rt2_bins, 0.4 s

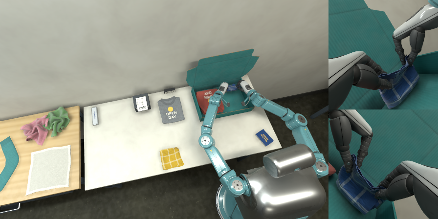R 824 -49 92, 55 9 -83, 82 9 56, 0, tips 14 38 126, 21 51 126, 5 51 126. L 827 40 92, 35 -48 -80, -72 42 -56, 0, tips 15 -38 127, 22 -51 126, 4 -51 127. Base. Camera 166 587 1344, 43 -4 -90, -20 -98 -5

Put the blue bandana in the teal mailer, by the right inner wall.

0 115 128 114 127 141 126 255 128 128 128 128 128 128 128 128 128 114 128 113 134 139 128 255 128 128 128 128 128 128 128 128 128 128 128 128
